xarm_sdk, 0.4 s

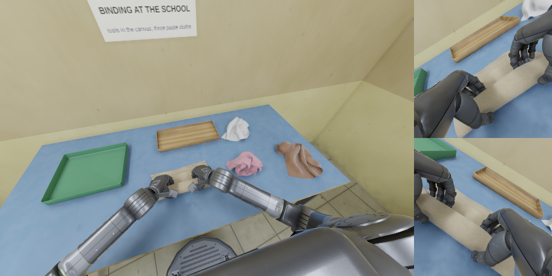R 386 -62 20, 3 24 -97, 99 14 6, 45, tips 15 13 125, 21 74 126, 4 73 126, -13 66 122, -28 68 109. L 386 61 19, 4 -24 -97, -99 14 -7, 41, tips 15 -14 125, 21 -71 126, 4 -69 125, -13 -65 123, -28 -65 109. Base. Camera 69 -22 663, 66 -19 -73, -27 -96 0
right.set_servo_cartesian([386.3, -62.0, 20.1, 176.4, -13.2, 99.0])
right.set_gripper_position(401)
right.move_thumb(15.4, 13.1, 124.7)
right.move_index(21.0, 74.0, 126.0)
right.move_middle(3.7, 72.7, 125.8)
right.move_ring(-12.7, 65.9, 121.6)
right.move_little(-27.9, 67.7, 109.4)
left.set_servo_cartesian([385.5, 61.2, 19.5, -175.9, -13.3, -98.9])
left.set_gripper_position(361)
left.move_thumb(15.3, -14.2, 124.5)
left.move_index(21.0, -71.2, 126.0)
left.move_middle(3.9, -68.6, 125.3)
left.move_ring(-13.0, -65.4, 122.6)
left.move_little(-27.6, -64.9, 109.3)
base.move(0.0, 0.0, 0.0)

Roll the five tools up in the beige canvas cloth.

right.set_servo_cartesian([386.9, -62.7, 25.2, 176.3, -13.1, 98.9])
right.set_gripper_position(259)
right.move_thumb(15.3, 23.6, 123.9)
right.move_index(20.5, 67.3, 124.9)
right.move_middle(3.8, 68.6, 125.0)
right.move_ring(-12.7, 66.0, 121.7)
right.move_little(-27.8, 67.5, 109.4)
left.set_servo_cartesian([386.0, 61.6, 24.5, -175.9, -13.3, -98.8])
left.set_gripper_position(207)
left.move_thumb(15.3, -25.2, 123.5)
left.move_index(20.8, -64.4, 124.8)
left.move_middle(3.9, -65.8, 124.4)
left.move_ring(-12.8, -62.7, 122.0)
left.move_little(-27.6, -65.0, 109.3)
